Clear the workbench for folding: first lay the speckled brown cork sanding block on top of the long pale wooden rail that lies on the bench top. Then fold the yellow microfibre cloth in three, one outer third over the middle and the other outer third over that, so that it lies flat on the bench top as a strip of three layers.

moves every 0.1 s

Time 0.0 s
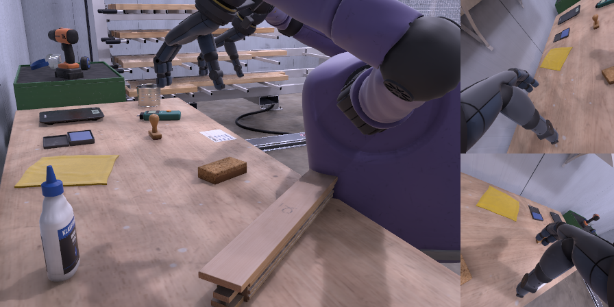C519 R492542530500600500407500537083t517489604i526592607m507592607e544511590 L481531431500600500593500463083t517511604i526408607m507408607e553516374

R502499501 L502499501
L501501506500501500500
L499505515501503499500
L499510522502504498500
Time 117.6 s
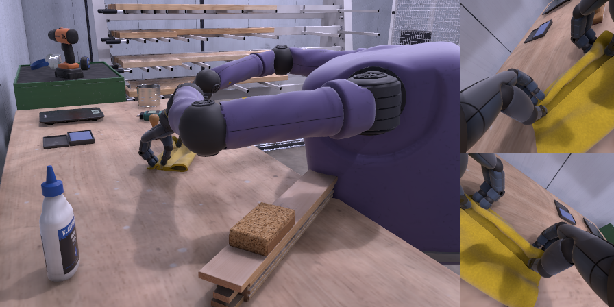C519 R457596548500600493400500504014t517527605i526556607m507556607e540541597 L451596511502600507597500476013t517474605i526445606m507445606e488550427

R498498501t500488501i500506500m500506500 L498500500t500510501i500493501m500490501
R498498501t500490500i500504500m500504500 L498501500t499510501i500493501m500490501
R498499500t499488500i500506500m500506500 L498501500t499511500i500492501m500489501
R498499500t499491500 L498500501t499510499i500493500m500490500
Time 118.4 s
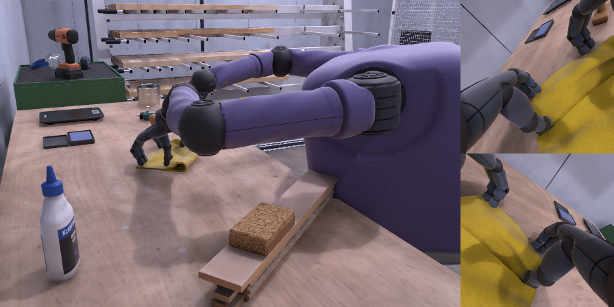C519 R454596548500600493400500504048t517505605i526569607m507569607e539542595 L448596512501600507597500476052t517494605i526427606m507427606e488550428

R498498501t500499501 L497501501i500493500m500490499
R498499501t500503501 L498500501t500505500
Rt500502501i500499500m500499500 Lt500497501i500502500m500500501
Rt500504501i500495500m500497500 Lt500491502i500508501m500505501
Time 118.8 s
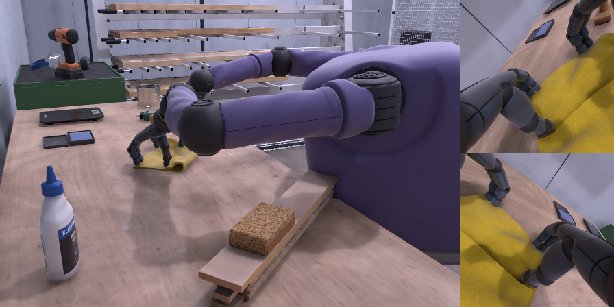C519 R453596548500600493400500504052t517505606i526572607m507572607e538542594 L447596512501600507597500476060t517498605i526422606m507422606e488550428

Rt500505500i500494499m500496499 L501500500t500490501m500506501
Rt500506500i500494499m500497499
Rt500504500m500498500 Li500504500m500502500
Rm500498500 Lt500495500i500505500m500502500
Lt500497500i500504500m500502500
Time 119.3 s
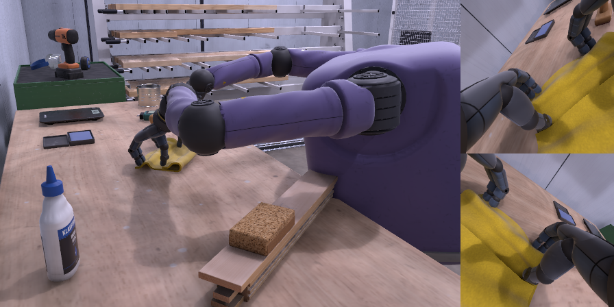C519 R453596548500600493400500504042t517510606i526567606m507567606e538542594 L447596512501600507597500476046t517490606i526428606m507428606e488550428

Ri500498500m500499500 Lt500498500m500502500
Lm500502500
R501498500
R501497500 L501499500
R502495500m500500501 L501497500
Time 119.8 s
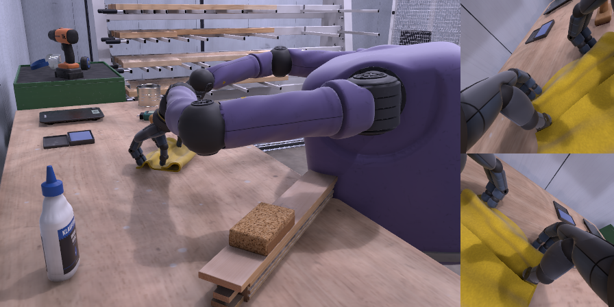C519 R453595548500600493400500504040t517510606i526565606m507565606e538542594 L447595512502600507597500476042t517489606i526431607m507431607e488550428

R501492500 L501494500
R500490500t500498500i500507501m500507501 L500490501
R500489500t500497500i500508500m500508500 L499489501i500501500m500501500
R500490501 L500491501t500504500i500496500m500496500
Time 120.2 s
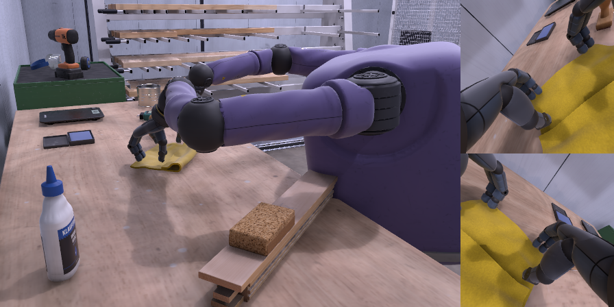C519 R452592548500600493400500504045t517509606i526570607m507570607e538540594 L446593512502600507597500476041t517488606i526432607m507432607e488549428

R501493501 L500495500
Li500496500m500496500
L501498500i500498500m500498500
hold
R501499500 Lt500499500i500501500
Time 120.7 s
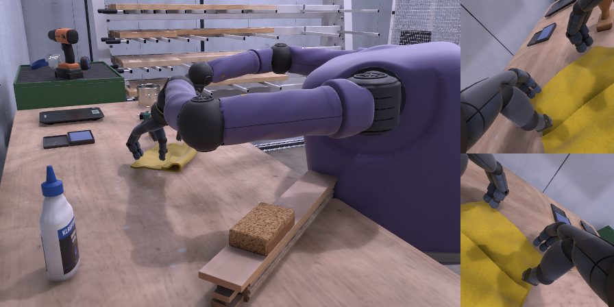C519 R452591549500600493400500504050t517507606i526573606m507573606e538540594 L446592512502600507597500476049t517492606i526427607m507427607e488549428

R499499501500501499500t500504500i500497500m500498500 L498499501499502499500t500495500i500503500m500502500
R496499501500502498500t500505500i500495500m500495500 L494500501499503499500t500496500i500505500m500505500
R494500502501503498500 L492499502499504499500t500496500i500505500m500505500
R494501502501503498500t500504500i500495500m500495500 L492499502499504498500i500503500m500502500
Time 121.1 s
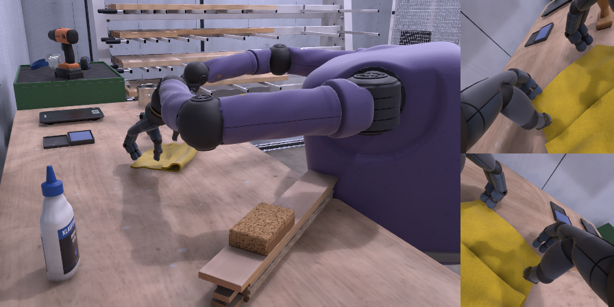C519 R449591549503600494400503507042t517512606i526569606m507569606e537540591 L443592512504600505596498471040t517488606i526432607m507432607e487549430

R495501502500502498500t500504500i500495500m500495500 L492499502499504498500t500497500i500504500m500504500
R497502502500501498500t500504500i500495500m500495500 L493500502499503498500i500502500m500501500
R498504503500501498500t500504500 L494502502t500495499i500505499m500503499
R498505502t500501500i500499500m500499500 L495503501499501499500t500499500i500501500m500501500
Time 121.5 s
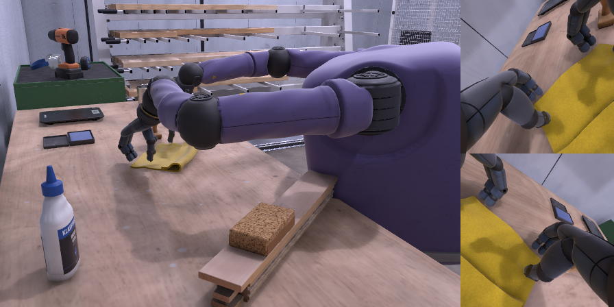C519 R447593550506600494401506509032t517516606i526564606m507564606e536542587 L439593513507600503594495468034t517484606i526435606m507435606e487549432

R499505500500500499500t500505499i500496499m500498500 L498504501t500496500i500504500m500502500
R500504500t500501500i500499500m500499500 L500505501499500499500t500498500i500502500m500502500
R501502501t500505499i500496499m500498500 L501503500t500497500i500502500m500501500
R501500501t499500500i500500501m500500501 Lt499500500i500500501
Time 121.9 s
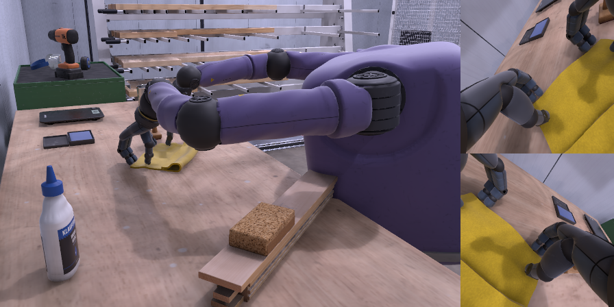C519 R447595550507600494401507509027t517519605i526562606m507562606e535543585 L439595513508600502594493467029t517482606i526437606m507437606e487550433

Lt500497500i500502500m500501500
Rt500499500i500501500m500501500 Lt500494499i500505499m500502500
hold
Lt500497499m500502499
R503498500 Li500502500m500501500
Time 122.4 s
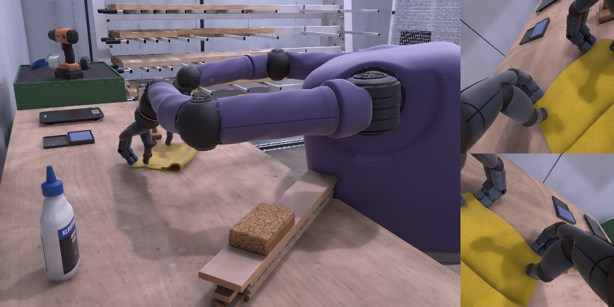C519 R446595550507600494401507509028t517518605i526562606m507562606e535543585 L439595513508600502594493467021t517477605i526440606m507440606e487550433

Lt500501500i500501500
Lt500502501
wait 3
R502501500 L501500501t500501500i500499500m500498500
R503504500 L500501501t500504500i500497501m500497501
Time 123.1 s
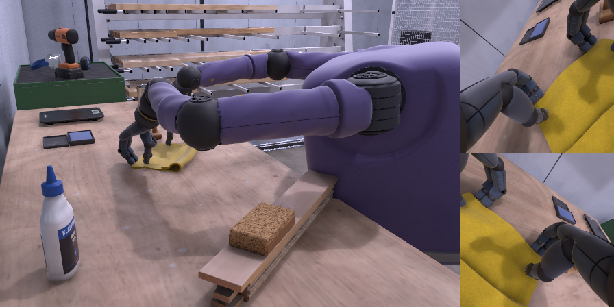C519 R447595550506600494401507509028t517518605i526562606m507562606e535543585 L439595513508600502594493467023t517479606i526440606m507440606e487550433

R503504500 Lt500505500i500495501m500495501
R502503500 Li500496500m500496500
L502499500
R503503500500500499500i500501501
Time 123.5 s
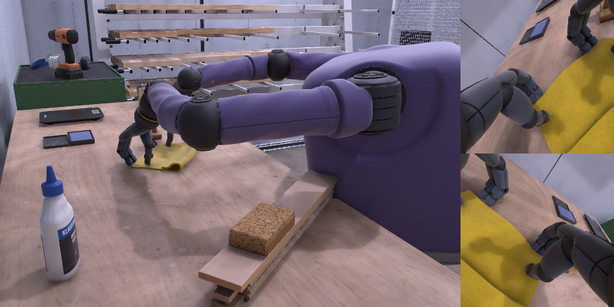C519 R447596550506600494401506509028t517518605i526562606m507562606e535544585 L438596513508600502594493467032t517483606i526436606m507436606e487550433

Rt500499500m500501501 Lt500501500
R503502500 Lt500498500
L502500500t500494499i500503500m500501500
L504501500t501490499i500505499m500503500
R504502500t500504500i500497500m500499500 L505502499i500506499
